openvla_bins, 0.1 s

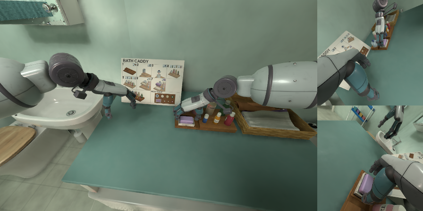R 158 65 630, 1 61 79, -100 -7 7, 84, tips 21 5 154, 30 110 155, 6 110 155. L -173 21 532, 0 75 66, -78 41 -46, 96, tips 21 0 154, 30 -116 155, 6 -117 155. Base. Head -6 41. Camera 527, 0 -75 -66

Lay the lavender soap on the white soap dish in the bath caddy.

128 125 125 128 128 128 182 128 128 128 128 128 128 128 128 128 128 128 128 128 128 128 207 128 128 128 128 128 128 128 128 128 128 128 128 128 128
